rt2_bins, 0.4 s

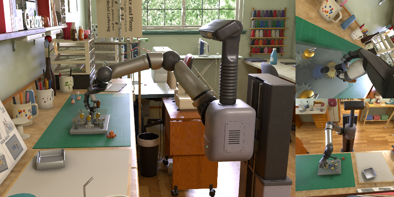R 595 -338 79, -1 -7 -100, 67 -74 5, 33, tips 13 16 104, 20 62 105, 5 62 106, -9 34 55. Base. Camera 428 1219 496, -6 -97 -23, -100 6 0

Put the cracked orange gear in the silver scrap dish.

0 127 131 157 128 128 132 152 128 128 128 128 128 128 128 128 128 128 128 128 128 128 128
